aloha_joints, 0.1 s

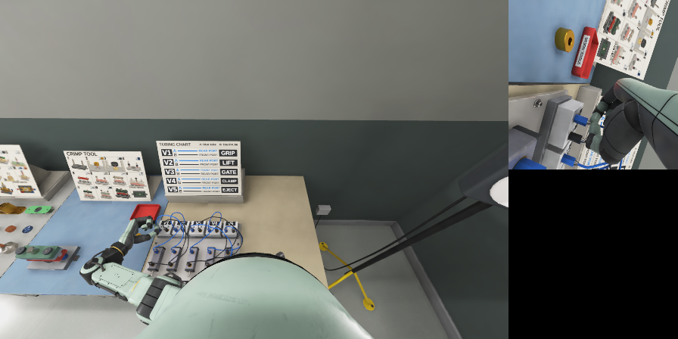R joints -74 33 45 -71 -86 27, 456 458 97, 51 -75 -42, 83 56 0, 0, tips 21 48 128, 26 61 130, 8 52 83, -13 49 74. Torso joints 705. Base. Head 0 49. Camera 107 0 903, 66 0 -75, 0 -100 0
[-1.285, 0.575, 0.781, -1.238, -1.496, 0.476, 0.00, 0.021, 0.048, 0.128, 0.026, 0.061, 0.130, 0.008, 0.052, 0.083, -0.013, 0.049, 0.074, 0.705, 0.000, 0.000, 0.000, 0.001, 0.851]

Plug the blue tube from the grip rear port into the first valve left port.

[-1.284, 0.572, 0.786, -1.240, -1.500, 0.467, 0.00, 0.024, 0.055, 0.125, 0.027, 0.053, 0.126, 0.008, 0.053, 0.083, -0.013, 0.049, 0.073, 0.705, 0.000, 0.000, 0.000, 0.002, 0.852]
